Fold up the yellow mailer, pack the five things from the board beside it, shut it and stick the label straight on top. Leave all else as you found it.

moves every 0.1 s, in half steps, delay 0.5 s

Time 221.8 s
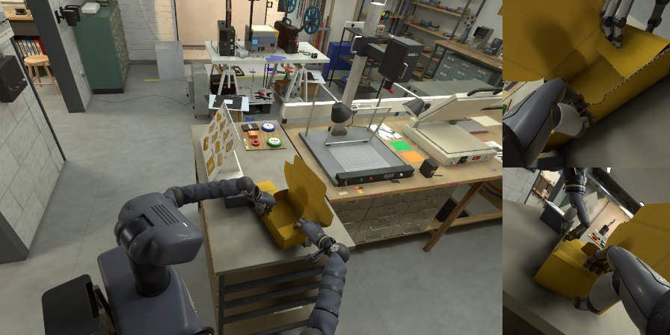C539 R571733432479588544462452579058t515510624i521583626m504583625r488584622l473586610e562713322 L537735461501600500407501463000t515465623i521453624m503453624r487454621l472451609e438714460

R502508498496500498500
Rm500498500
hold
Rm500499500
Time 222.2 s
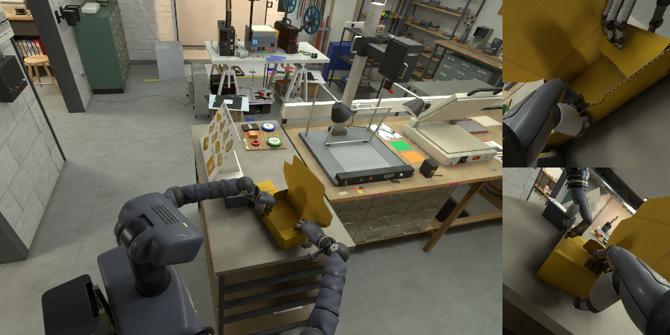C539 R571734431481590540461455581057t515510624i520583625m504582625r488584622l473586610e563712322 L537735461501600500407501463000t515465623i521453624m503453624r487454621l472451609e438714460

Ri500499500
Ri499500500
hold
R502506500t500505500m500499500r500495500l500497500
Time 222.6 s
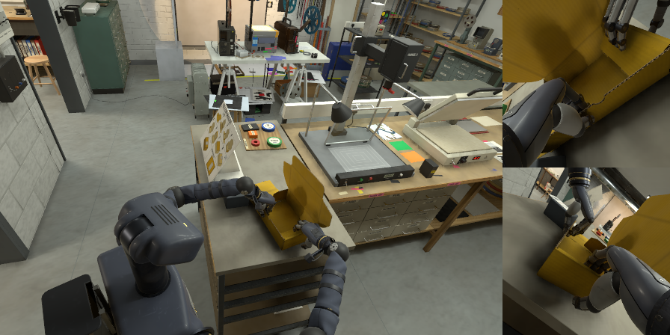C539 R571735431482590539461457581057t515510624i521583626m504582625r488584622l473586610e563711322 L537735461501600500407501463000t515465623i521453624m503453624r487454621l472451609e438714460

Ri501500500m500500501
R502506500t500505500r500495500l500497500
Ri500498500m500499500r500499500l500497500
Rt501516498i500490500m500494499r500498500
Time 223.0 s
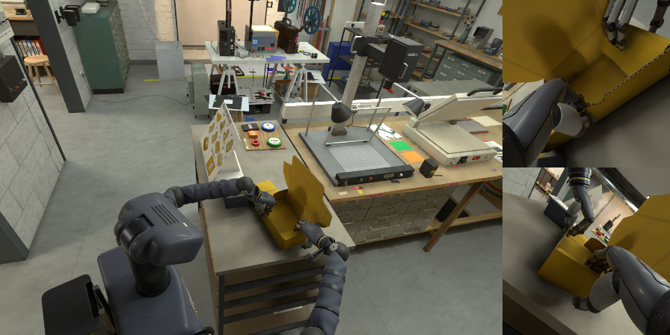C539 R571735431482590539461457581058t515510624i521583626m504583625r488584622l473586610e563711322 L537735461501600500407501463000t515465623i521453624m503453624r487454621l472451609e438714460

Rt503532492i499482498m500490498r500495499
Rt504540485i499476495m500487497r500494499
Rt499486502i500498499m500497500r500498500l500499500 Lt503462480i497526484r501503499
Rt499492504i500498500r500496501l500494500
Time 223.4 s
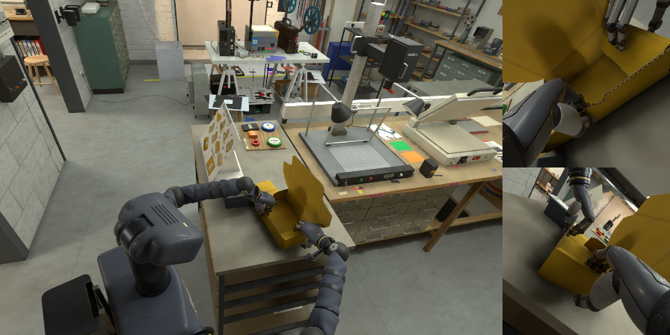C539 R572735431482590539461457581053t515516624i521583626m504583626r488581622l473581610e563711322 L537735461501600500407501463000t515465623i521453624m503453624r487454621l472451609e438714460

R498496502t501505499i500493499m500499500
R498500502498500498500t504532487i500481496m500492498
R500500502494500498500t504534482i500478494m500490497r500493498
R498496504492500496500t504530484i499478493m500490498r500493498l499499500
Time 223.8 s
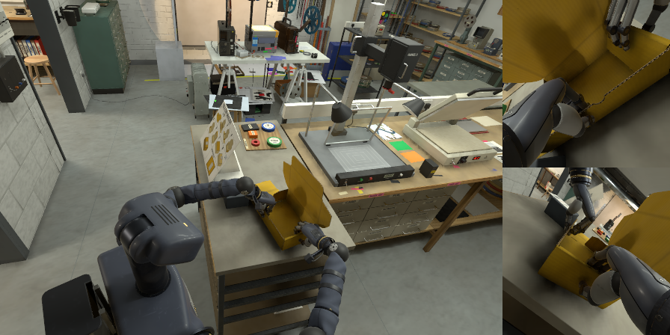C539 R572736431482590538461457582026t516533622i521574625m504575624r488576621l473579610e563712322 L537735460501600500407501463000t515465623i521453624m503454624r487454622l472451609e438714460

R496496504490498494500i499478493m500491498l499495500
R496496504488498494500t504528485i499477493m500490498l500494500
R496496506488500494500t505531483
R496496504488500494500t505532482i500477493m501491498l500496500
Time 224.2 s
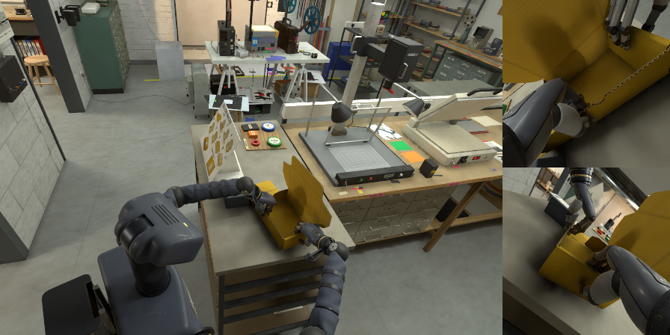C539 R572736431483591537461459583014t516541620i521569624m504571623r488572622l473574610e563711323 L537735461501600500407501463000t515465623i521453624m503454624r488454622l472451609e438714460

R496498504488500494500t505534481i500478492m501491497r500497500
R496498504488500494500
R496498504490500494500t505536479i499477491m500491497l500498500
R496500504492500496500
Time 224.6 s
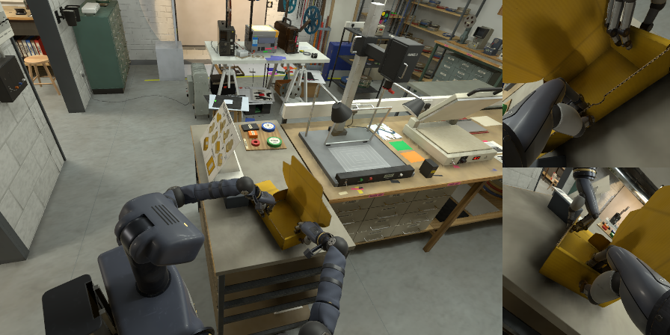C539 R572735431486595529459468585013t516540621i520567625m504568624r488569621l473569610e563707325 L537735461501600500407501463000t515465623i521453624m503454624r488454622l472451609e438714460

R498500502
hold
hold
hold
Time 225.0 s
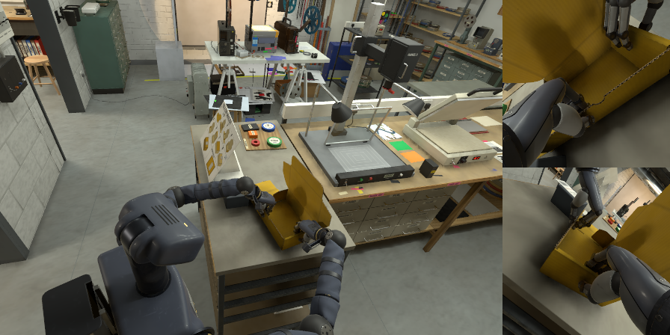C539 R571735431490597521458477588012t516539622i521566625m504567624r487567621l472566610e563703328 L537735461501600500407501463000t515465623i521453624m503454624r488454622l472451609e438714460

hold
Rt502520491i499489497m500496499r500499500
R498502502t500500499i500499500m500499500r500499500
Rt500499500i500501500m500501500r500502500l500502500
Rt500498500i500503500m500503500r500503500l500504500
Rt500498500i500504500m500504500r500505500l500505500
R500504500m500503500r500502500
Rm500502500r500499500
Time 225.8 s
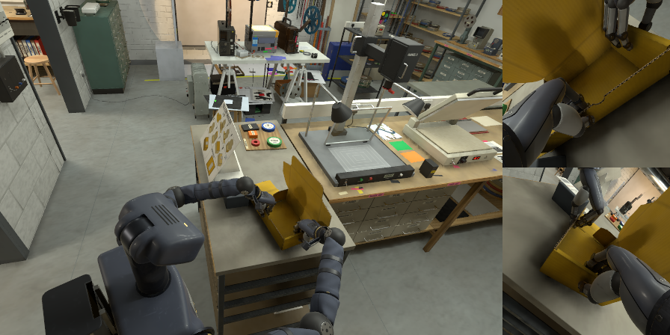C539 R571735432491598519457479588015t516536623i521566625m504567624r487567621l472566610e563703329 L537735461501600500407501463000t515465623i521453624m503454624r488454622l472451609e438714460

hold
R500506500498500498500t500489500i500504500m500505500r500502500l500505500
R500510500494500498500t500486501i500506500m500505501
R498512500492500496500t500487501i500508500m500506501r500505500l500506499e500488506
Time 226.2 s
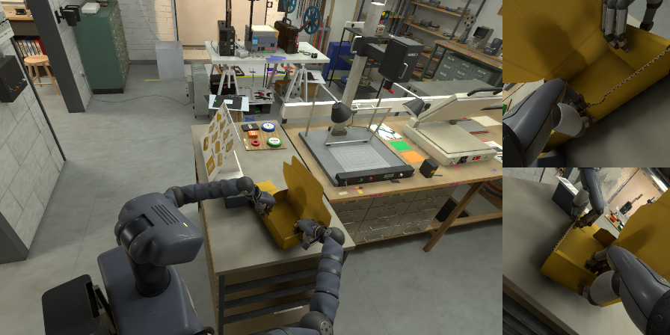C539 R571735432491598519457479588023t516533623i521571625m504571624r487571621l473570610e563702329 L537735461501600500407501463000t515465623i521453624m503454624r488454622l472451609e438714460

R498516500492500496500t500494501i500506500m500502501r500504500
R498518500492500496500t499496501i500503501m500502501r500505500l500503500
R498518500492500496500i500498500
R498516500490500496500t500497500m500502500r501504500l500503500
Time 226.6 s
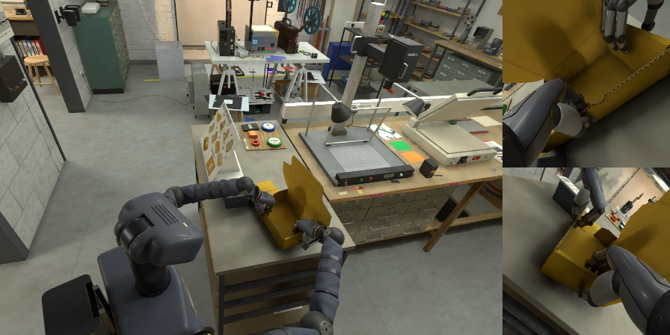C539 R571736432492598516457482589039t516523624i521576625m504576624r487573621l473575610e563702330 L537735461501600500407501463000t515465623i521453624m503454624r488454622l472451609e438714460

R498514502490500496500r500501500
R498510502494500496500m501501500
Rr500499500
R500504500m500498500r500499500
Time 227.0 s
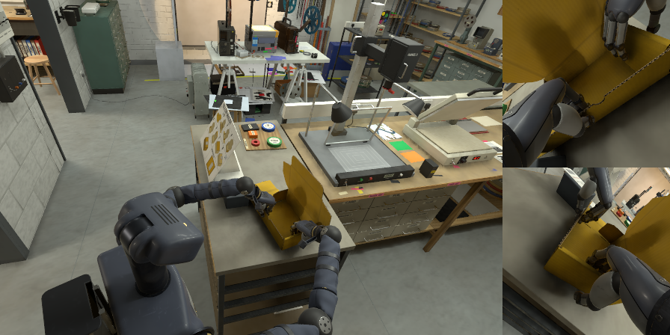C539 R570740431495599511457488589048t515517625i521580625m504580626r487579621l473579609e562701331 L537735461501600500407501463000t515465623i521453624m503454624r488454622l472451609e438714460

Ri499498501
hold
Rm500498500
Ri500498500
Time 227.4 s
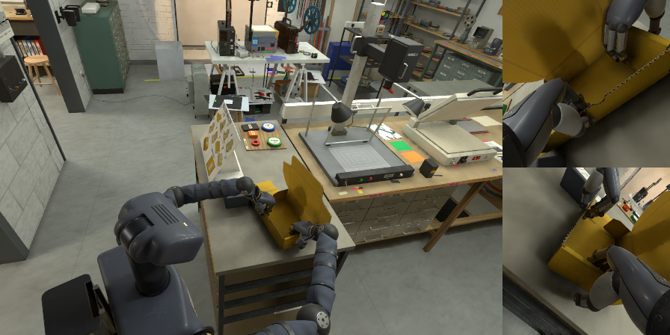C539 R570741432497600507456493590050t515515624i521579625m504581625r487580621l473581609e561700333 L537735461501600500407501463000t515465623i521453624m503454624r488454622l472451609e438714460

Rt500505500m500495500r500495500l500495500
R502502498i500499499m500499500
Rr500495500l500495500
Rt500504500m500501500r500500501l500495500
Rr500501500l500495500
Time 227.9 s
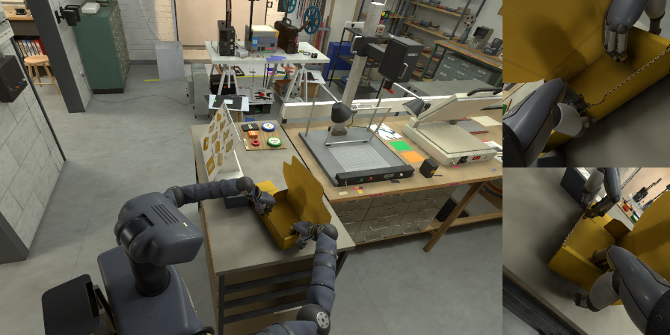C539 R569741432497600507456493590048t515516624i521579626m504579625r487579621l473581609e561700333 L537735461501600500407501463000t515465623i521453624m503454624r488454622l472451609e438714460

Rt500504500l500495500
Rt500504500l500495500
Rl499500500
Rt500503500l500501500
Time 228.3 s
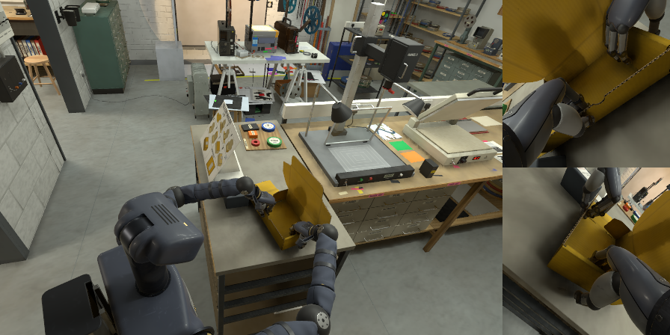C539 R570742431497600507456493590042t515521624i521578625m504578626r487576622l473575609e561700333 L537735461501600500407501463000t515465623i521453624m503454624r488454622l472451609e438714460

Rt500503500
Rt499503500
Rt499503500i501500500
Rt500503500 Lt503462480i497526483
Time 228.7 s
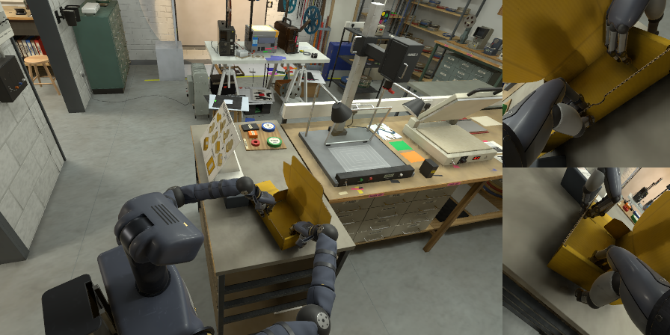C539 R570742431497600507456493590038t516526624i521578625m504578626r487577621l472571609e561700333 L537735461501600500407501463000t515465623i521453624m503454624r488454622l472451609e438714460

Rt500503500
Rt500503500
hold
Rt500502500
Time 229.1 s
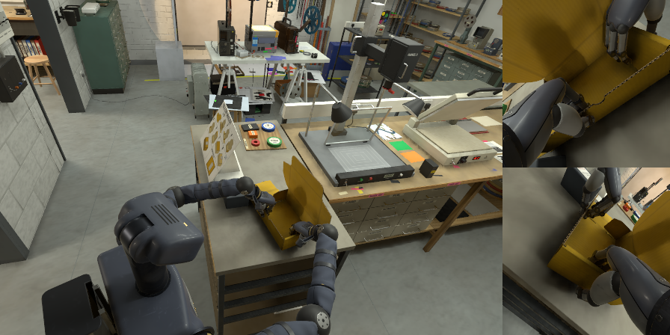C539 R570742431497600507456493590034t515529624i521578625m504579626r487577621l473572609e561700333 L537735461501600500407501463000t515465623i521453624m503454624r488454622l472451609e438714460

Rt500503500
hold
Rt500503500
Rt501514495i499492499m500495499r500498500l500503500
Rt503529486i499482497m500490497r500496499
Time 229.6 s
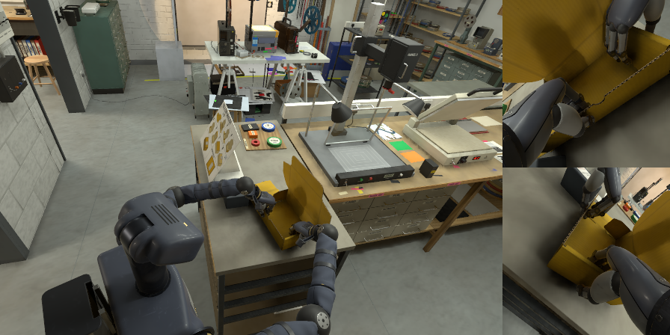C539 R570742431497600507456493590030t515534625i521579625m504579626r487577621l473572609e561700333 L537735461501600500407501463000t515465623i521453624m503454624r488454622l472451609e438714460

Rt506540477i499476495m500486496r500494499l500502500
Rt506536479r500494499l500498500
Rt506536479i499478494m501488497
Rt506536479i500479494m501489497r501495500
Rr501495500l500498500
Rt506534480i500483495m500492498r500495500l500498500
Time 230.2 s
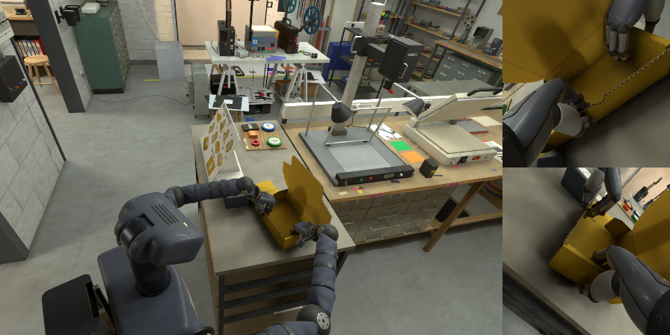C539 R570742431497600507456493590021t515539623i521575625m504575625r487575621l473575609e561700333 L537735461501600500407501463000t515465623i521453624m503454624r488454622l472451609e438714460

Ri499485495m500494498r500496499l500498500
Ri499484495m500493498r500496499l500498500
Rr500496499
hold
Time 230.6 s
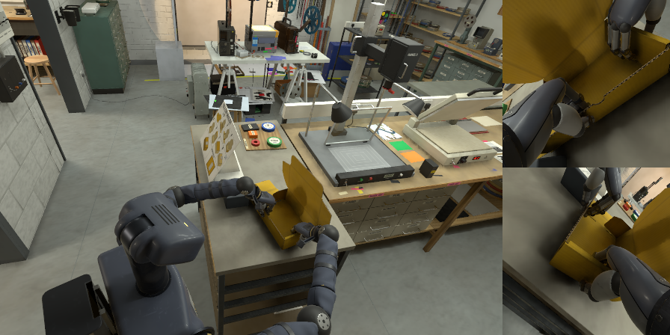C539 R571742431497600506457493590005t515546621i521565623m504567623r488569621l473573609e562700332 L536735461501600500407501462000t514465623i521453624m503454624r488454622l472451609e438714460

Rl499499500
R492498506
R492500506r500496499l500498500
R494502506t507530481
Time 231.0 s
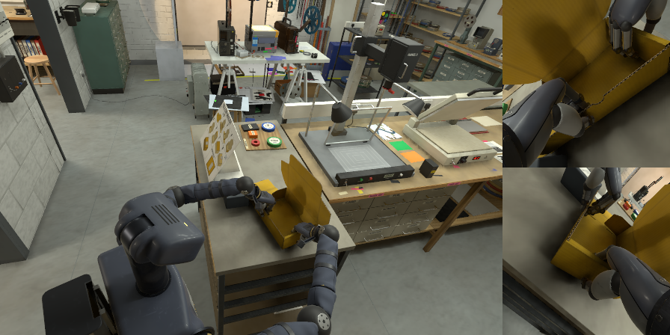C539 R571742431497600506457493590004t514547621i521565624m504566623r488567621l473570609e562700332 L536735461501600500407501462000t514465623i521453624m503454624r488455621l472451609e438714460

R494504506
R494504506
hold
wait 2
R494500508t503516493i500492498m500496499r500498499l500501500
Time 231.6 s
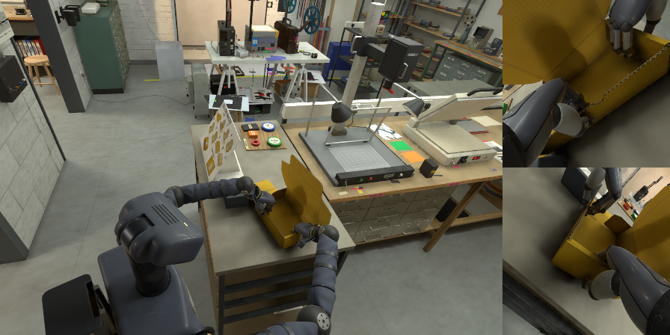C539 R571743431497600506457493590004t514547621i521565624m504566623r487567621l473568609e561701333 L536735461501600500407501462000t514465623i521453624m503454624r488454621l472451609e438714460

R492496510t500501500i500499500m500499500r500499500l499500500
R492494512t500499500i500502500m500502500r500502500l500502500
R494494512t500499499i500504500m500504500r500504500l500503500
R496496510t501500498i500505500m500505500r500505500l500504500 Lt504462480i497527483r500501499
Rt501491500i500509501m500509501r500508500l500508500
Rt501480500i500511501m500511501r500509501l500509500
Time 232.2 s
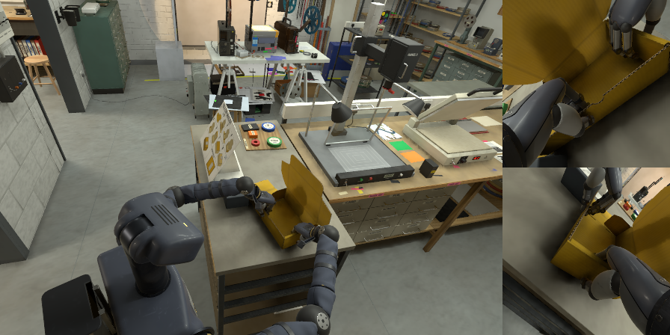C539 R571743431497600506456493590005t514545622i521564624m504566623r487566621l473569609e561700333 L536735461501600500407501462000t514465623i521453624m503454624r488455621l472451609e438714460

Rt502477500i500508501m500507501r500505501l500505500
Rt501485501i500502501m500501501
Rt500496501i500498501m500498501
Ri500498500
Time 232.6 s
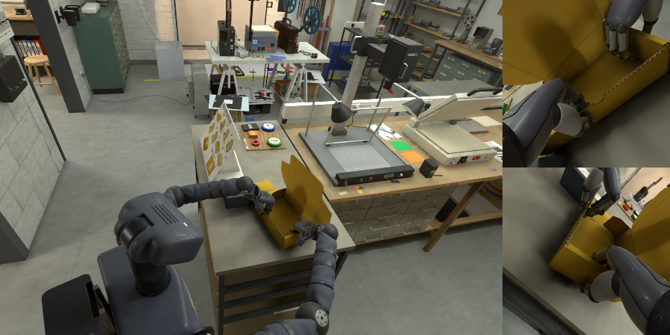C539 R570742433497600506456493590018t514537623i521569624m504570623r487571621l472572609e560700335 L536735461501600500407501462000t514465623i521453624m503454624r487454621l472451609e438714460

hold
R500500498t500501500
R500498496
hold
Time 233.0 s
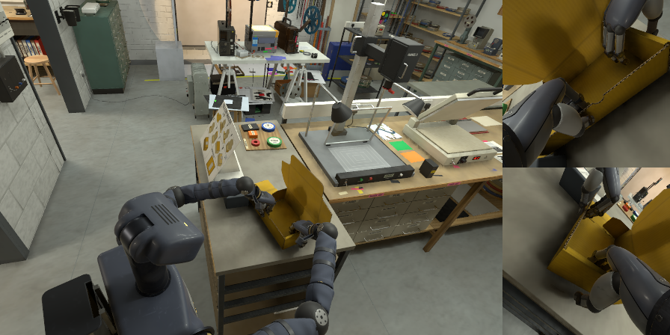C539 R570741433497600507456493590048t515515624i521578625m504578625r487577622l472579609e560700335 L536735461501600500407501462000t515465623i521453624m503454624r487454621l472451609e438714460

hold
hold
R500492500
R500480500
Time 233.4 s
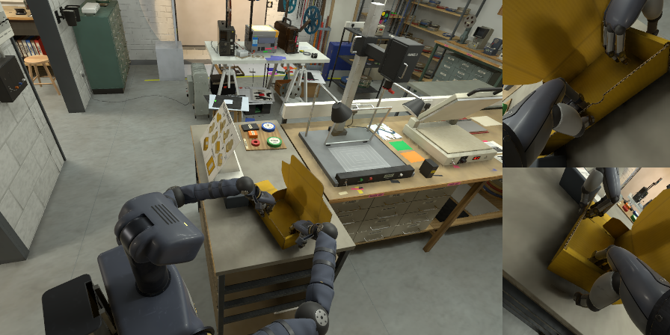C539 R570741432497600507456493590044t515517624i521576625m504577625r487577622l472579609e561700334 L537735461501600500407501462000t515465623i521453624m503454624r487454621l472451609e438714460

R500470500 Li497528482m502510494
R500466500
R500460500498498500500 Lm502509495
R500456502 Lm501508496
R500454502
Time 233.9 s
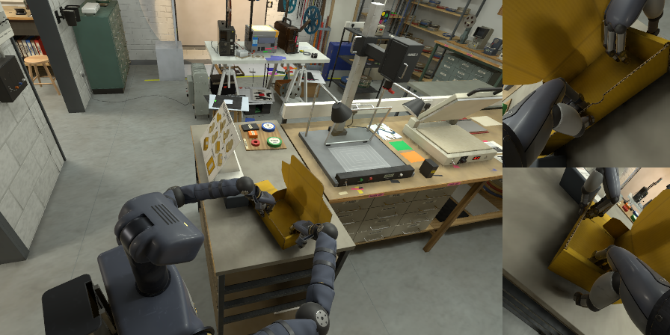C539 R569740432497600507456493590044t515517624i521576625m504576625r487577622l472579609e561699334 L537735461501600500407501462000t515465623i521453624m503454624r487454621l472451609e438714460

R502454504r500499500l500499500 Lm502510494
R502458506502502502500t500505500i500498500m500498500
R500464508504506502500t500503500i500497500m500497500r500497500l500497500e506478498 Lm501508495
R500472508504512502500t500508499i500496499 Lm500507496
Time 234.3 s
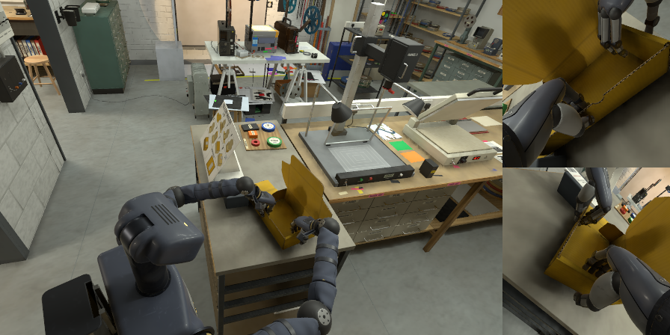C539 R569731433497600506456493589044t515517624i521576625m504576625r487577622l472579609e562695335 L537735461501600500407501462000t515465623i521453624m503454624r487454621l472451609e438714460

R500480510506518502500t501519496i499490498m500494499r500495500l500496500
R498486514506522502500t500502500i500499500m500499500l500497500
R498488514506522502500t501510498i500494500m500495499r500496500l500495500 Lm499506497
R496486516508522502500t499494502i500501501m500498500r500497500l500497500
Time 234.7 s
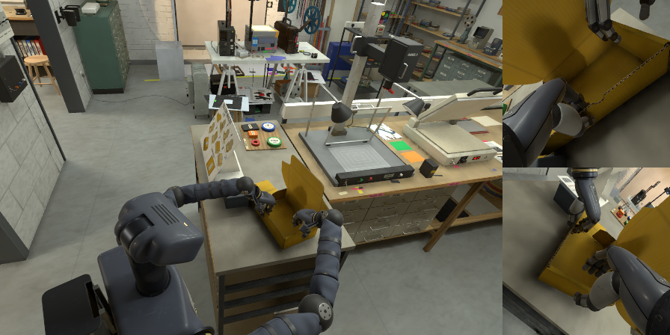C539 R569722434497600508457492590040t515520624i521574625m504575625r487576622l472578609e562690336 L537735461501600500407501462000t515465623i521453624m505454624r487454621l472451609e438715460

R496486514508524502500t500503500i500499500r500496500l500495500
R498488514508524502500t501516495i500492498m500495499l500497500 Lt504462480m500508496
R498488516508522502500t500500501i500497501m500496501r500496500l500496500
R502488518506518500500i500499501m500497501
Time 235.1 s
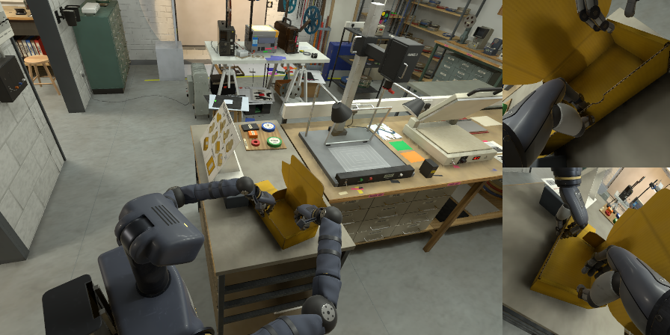C539 R569718436497599511470488595026t516529623i521569624m504571625r487571622l472574609e564689333 L537735461501600500407501462000t515465623i521453624m506454624r487454621l472451609e438715460

R510486518504514500500t500498501i500501500m499500500
R520488520502510502500t499496501i500500501m500499500 Lm501509495
R531490521i500500501
R539490523
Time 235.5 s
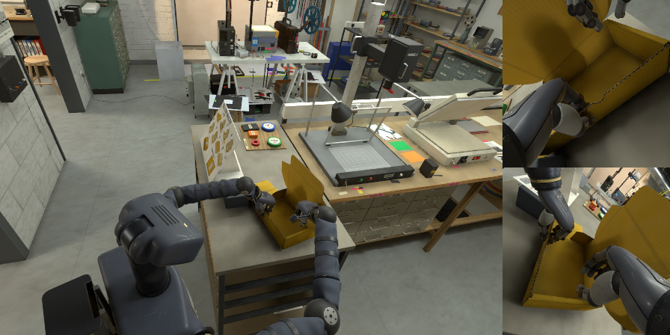C539 R569715440498598518487482597011t516539621i521563624m504566624r487567622l472569609e565689331 L537735461501600500407501462000t515465623i521453624m504454625r487454621l472451609e438715460

R541490525 Lm503510494r500501500
R539492523502500498500
R534496519
R528498513
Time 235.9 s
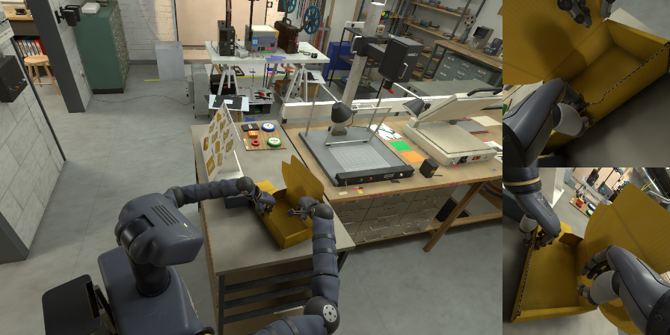C539 R573712445499598520496480598019t515531624i521564626m504565625r487565622l473567609e563687335 L537735461501600500407501462000t515465623i521453624m503454625r487454621l472451609e438715460

R520498510l499501500e485478522
R512500506
Rl498501500
hold
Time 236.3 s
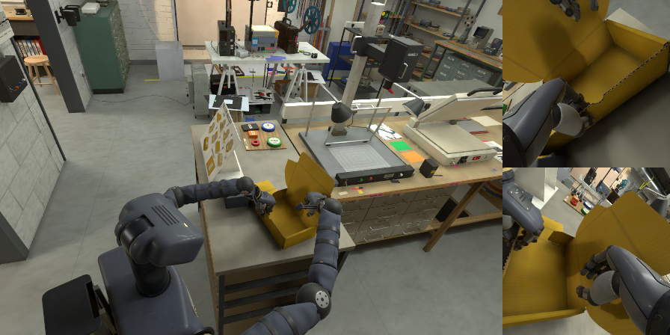C539 R580711449499598521496479598020t515529624i521564626m504564625r487565622l473566609e558684343 L537735461501600500407501462000t515465623i521453624m503454625r487454622l472451609e438715460

Rl497501500
R500502500
R490500492
R478500485
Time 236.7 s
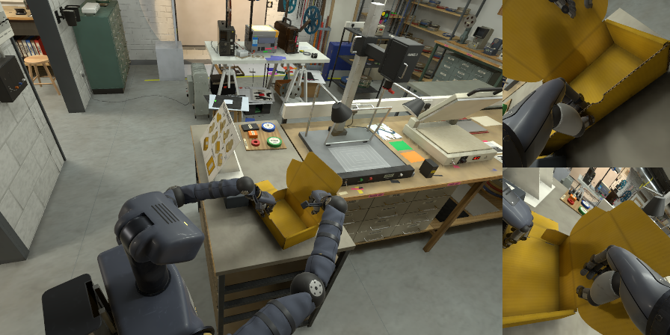C539 R583710451499598521496479598020t515529624i521564626m504564625r487565622l474567609e555681346 L537735461501600500407501462000t515465623i521453624m503454625r487454622l472451609e438714460

R467500475
R459500469i500501500m500501500r500501500l499501500
R461496457l500501500
R469494447498498502500t500498500i500502500m500501500r500502500l501501500e535502439
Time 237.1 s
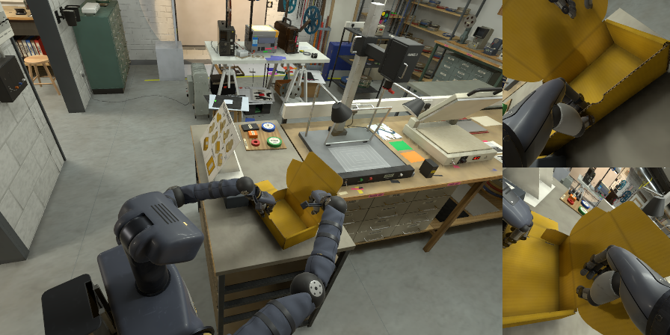C539 R582710450500598521496479598020t515529624i521564626m504564625r487565622l472567609e557681344 L537735461501600500407501462000t515465623i521453624m503454625r487454622l472451609e438714460

R485490438498496502500m500501500
R498486432498494500500t500498500m500502500r500502500l501501500
R508484428496494500500
R514484426496494502500t500498500i500502500m500502500r500502500l500502500
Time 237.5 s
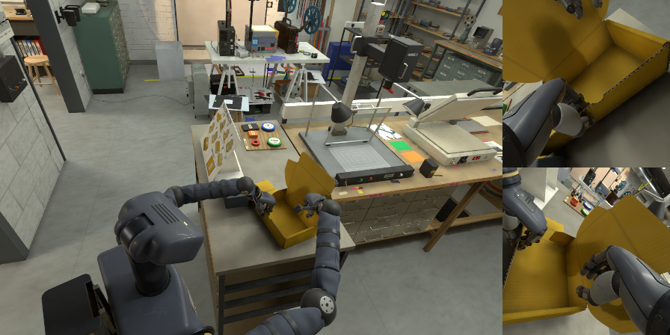C539 R574710443500598521496479598021t515529624i521565626m504565625r487565622l471568609e564685333 L537735461501600500407501462000t515465623i521453624m503454625r487454622l472451609e438714460

R516482426498494502500
R516484426498494500500t500498500i500503500m500502500r500502500l500502500
R514484428496496500500e513494438
R510486430496496502500t501498500m500502500r500502500l500502500 Li497529481m502510493
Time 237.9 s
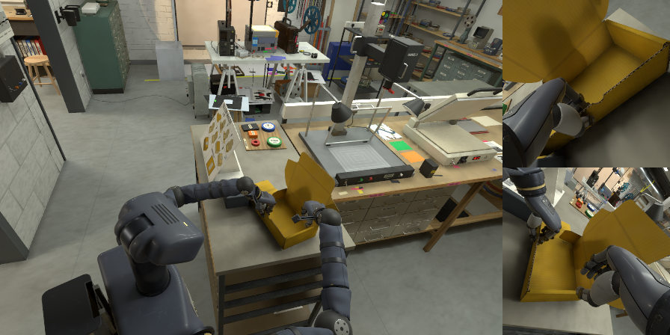C539 R573707429500598520493480598024t515527624i521566626m504567625r487567622l473569609e570685319 L537735461501600500407501462000t515465623i521453624m503454625r487454622l472451609e438714460

R510488430498496500500
R510492428t500498500i500502500m500502500r500502500l500502500
R506490428498498502500 Lm500508495
R502492426498498502500t500498500m500502500r500502500l500502500
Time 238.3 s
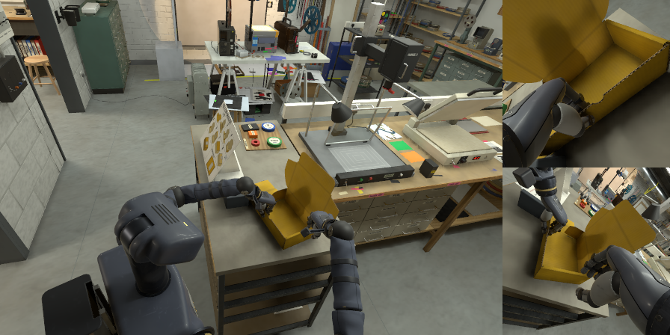C539 R576703411499598518489482598029t514525624i521569626m504569625r487570622l473571609e574685305 L537735461501600500407501462000t515465623i521453624m503454625r487454622l472451609e438714460

R502490426t500498500e496496430 Lt503462480m499506497
R504492424500498500500t500498500i500502499m500502500l500502500 Lm497504498e500498502
R506492422t500498500r500501500 Lm498505497
R504492422t500498500i500502500m500502500r500502500l500502500 Lm500508495r501501499
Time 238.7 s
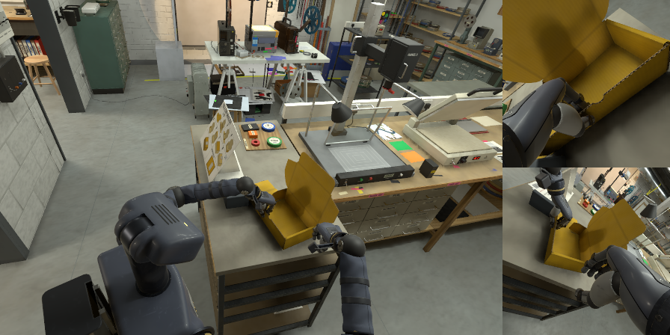C539 R578701395498598517488482598033t515523624i521571626m504571625r487572622l473573609e575686292 L537735461501600500407501462000t515465623i521453624m507454624r487454622l472451609e438714460

R504492424498498502500
R504494426t500498500i500502500m500502500r500502500l500502500
R504492428m500501500 Lm498506497
R504492428500498500500t500498500i500502500m500501500r500501500l500502500
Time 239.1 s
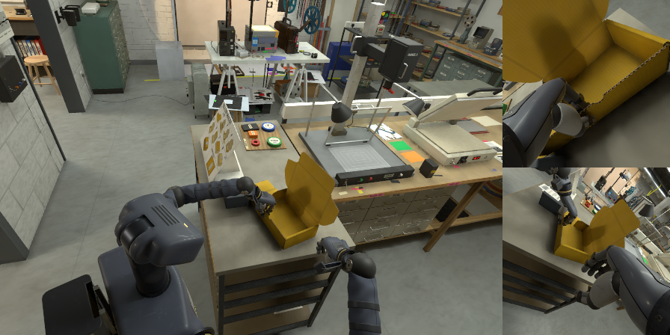C539 R579699380498598518487482597037t515521624i521573625m504573626r487573622l473575609e573685276 L537735461501600500407501462000t515465623i521453624m504453624r487454622l472451609e438714460

R504494432l500501500
R505496440m500501500r500501500l500501500 Lt504463480m500508495
R503496452
R503496464
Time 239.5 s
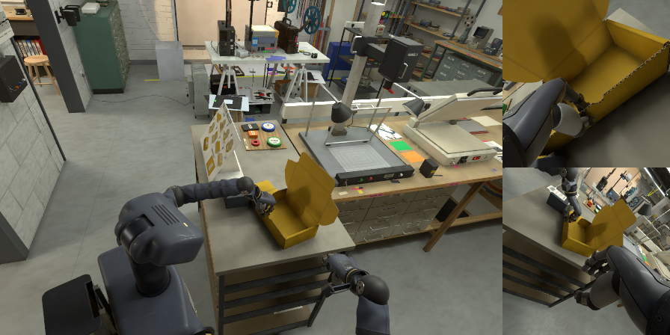C539 R579698364497598517486482597041t515519624i521575625m504575626r487576622l473577609e569685262 L537735461501600500407501462000t515465623i521453624m507453624r488454621l472451609e438714460

R502498482
hold
hold
R502500500
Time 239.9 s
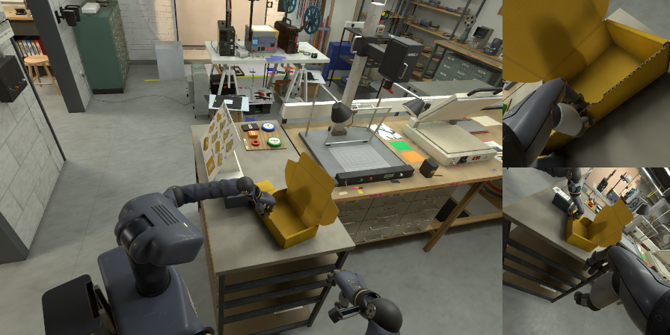C539 R580697350498598518485482597043t515518624i521576626m504576626r487576622l473579609e564685251 L537735461501600500407501462000t515465623i521453624m506453624r488454621l472451609e438714460

hold
L500504500
L500500500
L502500500
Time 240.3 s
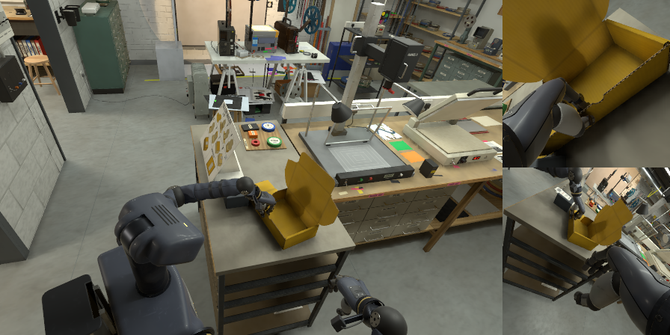C539 R580696348497598518485482597043t515518624i521576626m504576626r487577622l473579609e563685249 L537735461501600500407501462000t515465623i521453624m506454624r488454621l472451609e438714460

L508500502
L518500502500498500500
L526500501
L532500501500496500500
L536500501500496500500
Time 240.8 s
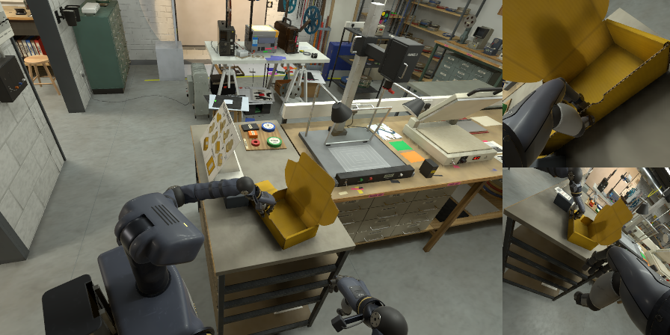C539 R580696348497598517485482597043t515518624i521576626m504576626r487577622l473579609e563685249 L537735461501600499407501462000t515465623i521453624m506454624r488454621l472451609e438714460

L538498499500496500500t505462480i497528482m499508496
L538500497500494500500
L536500495502492500500
L536498493502492500500
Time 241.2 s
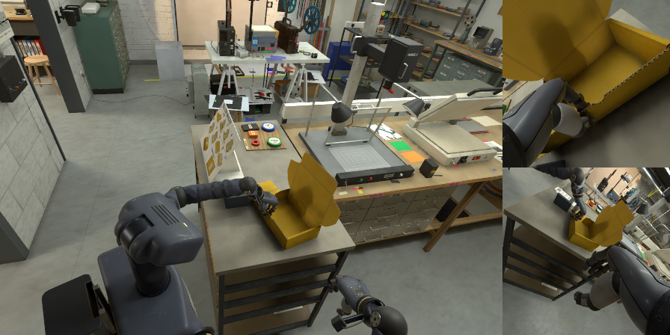C539 R580696348497598517485482597043t515518624i521576626m504576626r487577622l473579609e563685249 L541735461501600499408500461000t515465623i521453624m506453624r488454621l472451609e443714459

L536500489500490500500
L536500485500488500500
L536500483500488500500t505462480m498509495
L534500481500486500500
